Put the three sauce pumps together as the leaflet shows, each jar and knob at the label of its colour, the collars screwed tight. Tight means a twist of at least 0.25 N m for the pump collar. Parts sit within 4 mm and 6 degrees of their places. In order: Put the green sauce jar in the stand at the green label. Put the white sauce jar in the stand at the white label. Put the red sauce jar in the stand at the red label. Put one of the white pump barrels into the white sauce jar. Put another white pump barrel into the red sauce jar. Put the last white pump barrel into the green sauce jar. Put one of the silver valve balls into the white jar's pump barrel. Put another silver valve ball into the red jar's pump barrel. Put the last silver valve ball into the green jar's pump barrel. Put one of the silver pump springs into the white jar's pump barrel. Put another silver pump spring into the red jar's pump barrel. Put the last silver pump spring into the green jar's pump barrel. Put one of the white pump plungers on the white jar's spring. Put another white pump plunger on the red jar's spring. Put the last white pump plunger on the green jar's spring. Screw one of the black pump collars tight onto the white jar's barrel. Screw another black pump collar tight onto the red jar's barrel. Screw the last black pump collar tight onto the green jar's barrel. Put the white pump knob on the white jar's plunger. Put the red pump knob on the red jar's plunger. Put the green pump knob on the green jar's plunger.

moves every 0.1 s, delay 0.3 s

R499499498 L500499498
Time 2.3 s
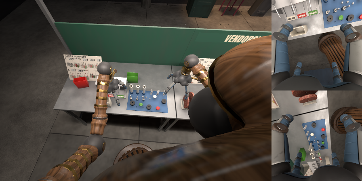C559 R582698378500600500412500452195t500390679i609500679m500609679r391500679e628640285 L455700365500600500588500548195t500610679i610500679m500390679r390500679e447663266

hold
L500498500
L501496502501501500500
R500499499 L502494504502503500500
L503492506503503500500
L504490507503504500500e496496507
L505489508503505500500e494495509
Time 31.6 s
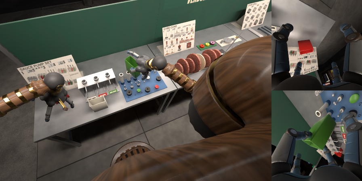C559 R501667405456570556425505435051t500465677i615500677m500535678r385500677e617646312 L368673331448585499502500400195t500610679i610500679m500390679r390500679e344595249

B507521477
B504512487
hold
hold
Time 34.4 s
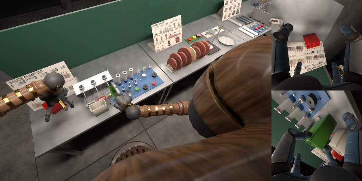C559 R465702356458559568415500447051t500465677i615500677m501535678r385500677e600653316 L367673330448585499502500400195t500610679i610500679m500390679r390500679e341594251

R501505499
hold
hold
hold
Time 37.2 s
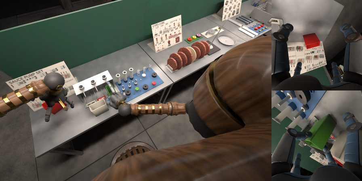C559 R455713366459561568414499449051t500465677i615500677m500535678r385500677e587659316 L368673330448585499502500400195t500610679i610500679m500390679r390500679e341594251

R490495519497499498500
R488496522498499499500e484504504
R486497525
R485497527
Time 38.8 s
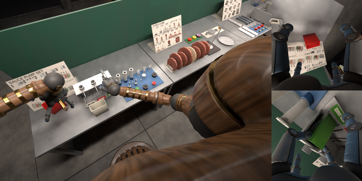C559 R438711396461566564415500448051t500465677i615500677m500535678r385500677e567661326 L368673330448585499502500400195t500610679i610500679m500390679r390500679e341594251

hold
hold
Li506500498r494500498
Li516500493r484500493
Li526500486r474500486
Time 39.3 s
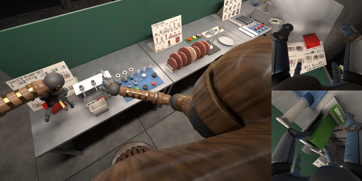C559 R438711396461567564415499448051t500465677i615500677m500535678r385500677e567661326 L368673330448585499502500400195t500610679i610500679m500390679r390500679e341594251

Li528500483r472500483
hold
Li511500491r489500491
hold
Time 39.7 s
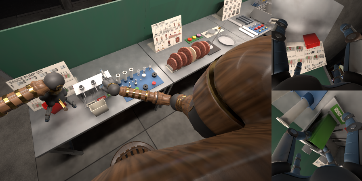C559 R438711396461567564415499448051t500465677i615500677m500535678r385500677e567661326 L368673330448585499502500400195t500610679i630500670m500390679r370500670e341594251

Li503500497r497500497
Rt500517492m499474487 Li503500497r497500497
Rt500506498m500491497
Rt500499500m500501500
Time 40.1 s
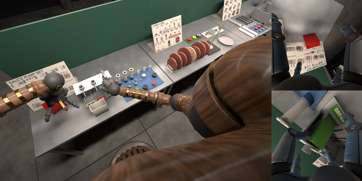C559 R438711396461567564415499448051t500465677i615500677m500535678r385500677e567661326 L368673330448585499502500400195t500610679i643500661m500390679r357500661e341594251

Rt500499500m500501500 Li503500497r497500497
Rt500498500m500501500
Rt500498500m499501500 Li503500497r497500497
R501498499t500494500i507500497m499505500r493500497 Li503500497r497500497
R505492493t500492501i519500490m499507500r483500491e502501496 Li503500497r497500497
R509485487t500491501i520500489m500505500r480500488 L503499500t500497500i506500494m500503500r494500494
R509478486i519500488r481500487 L512499502500498501500t500491500i507500494m500509500r493500494e504494516
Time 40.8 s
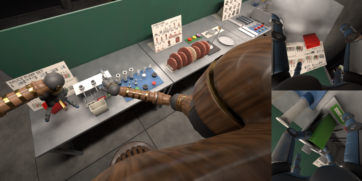C559 R438711396461566564415499448057t500462677i615500677m500539678r385500677e567661326 L368673330448585499502500400195t500610679i640500663m500390679r360500663e341594251

R508474490t500499501i513500490r485500489 L524499505500496501500t500488500m500512500e509486532
R510473499t500502500i509500493 L535500511499495502500t500490500m500511500e516478548
R513475507499501500500t500502500i504500496r494500495 L543502515499493502500t500493500m500511500e523472558
R514483509496504499500t500501500i505500496 L547503515499492502500t500495500m500511500e531471562
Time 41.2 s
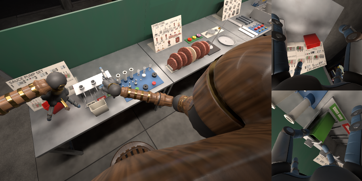C559 R440703391461566564415499448071t500453678i639500664m500544678r363500665e570661324 L371673331447585498504500400187t500603679i642500661m500397679r358500661e342593254

R515489509492507499500i505500496r498500498 L547505513499492502500t500495500m500511500e536473559
R520489514489509499500 L546509512499492502500t500494500m500511500e541479555
R527487520488510498500i501500499 L545512512499491502500t500493500m500511500e542496546
R532486524488511498500i501500499 L545515512499489502500t500492500m500511500e546505542
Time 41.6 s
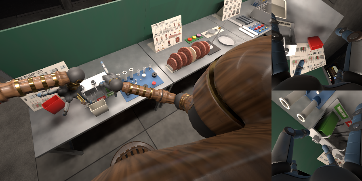C559 R445695393463568563413499450069t500455679i643500661m500544678r355500659e572659326 L387675336445583492513499401165t500594679i646500658m500409679r354500658e351582277

R535485526487512497500 L544518512499488502500t500492500m500512500e547511537
R535485527486512497500 L543520513500488502500t500492500m500512500e545521529
R534485526486511498500 L540522511500489502500t500492500m500512500e542526522
R534486525487512498500 L536522509500491502500t500492500m500512500e542521520
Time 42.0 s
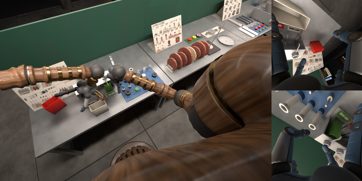C559 R458690403475581553406492467069t500455679i645500659m500544678r354500657e572657330 L410681343443580481531499405140t500584679i646500658m500424679r354500658e371578300

R534485525487512497500 L532520507500493502500t500492500m500512500e543511520
R535484525486512497500 L525516506500494501500t500491500m500505500e534507514
R535484525487512498500 L518515504500495501500t500489500m500505500e525512507
R535485525487511498500 L511518501501497500500t500488500e517514503
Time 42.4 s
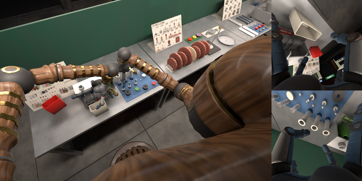C559 R474684414486592538401491487069t500455679i645500659m500544678r354500657e571651338 L427691347444577470546499411116t500574679i646500658m500439679r354500658e390587311

R535484526486511497500 L507519500t500492500m500501500
R535484526487512497500 L502513499t500494498i499500501m500511497r501500501
R533486524488511498500e502470526 L500505499t500497500i500500499m500501500r500500499
R526489518490509498500e507467525 L499500499t500496499i499500500m500504499r501500500
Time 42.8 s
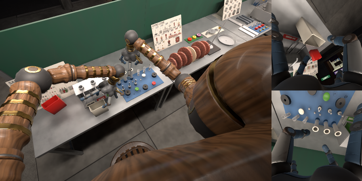C559 R490678426495598519400493507069t500455679i645500659m500544678r354500657e572642348 L434699349445576466552500415096t500560679i646500658m500445679r354500658e403592315

R518491512493506498500e507471520 Lt500498501i502500498m500495501r498500498
R509495505497503499500e503484511 Li503500497r497500497
R503497500 Li503500497r497500497
Li505500496r495500496
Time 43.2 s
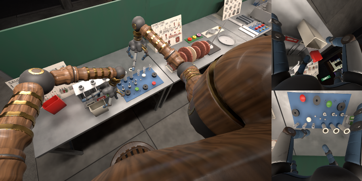C559 R503673434499600503402498522069t500455679i645500659m500544678r354500657e573629359 L435702349445577467552500414088t500556679i643500661m500449678r357500661e404594315

Li503500497r497500497
hold
Li504500496r496500496
R499499498 Li505500496r495500496
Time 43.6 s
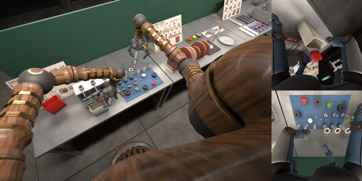C559 R505672436500600500403500524069t500455679i645500659m500544678r354500657e575626361 L434701349445577467552500414090t500555679i641500662m500445679r359500662e404594315

hold
hold
hold
L500506499
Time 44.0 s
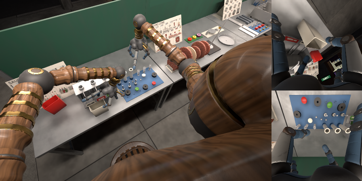C559 R505672436500600500403500524069t500455679i645500659m500544678r354500657e575626361 L435701349445577467552500414090t500555679i644500660m500445679r356500660e404594315

L501514500499500500500
L500518499
L500519499t500497500m500502500
L500518499t500491500m500508500e512511500
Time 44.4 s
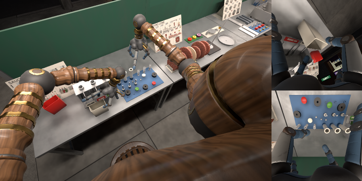C559 R505672436500600500403500524069t500455679i645500659m500544678r354500657e575626361 L435704350445577467552500414090t500555679i646500657m500445679r354500657e404595315

L500517498t500487500m500512500e510509499
L500509498t500487500m500512500e506506499
L500502498t500487500m500512500
Lt500494500m500512500
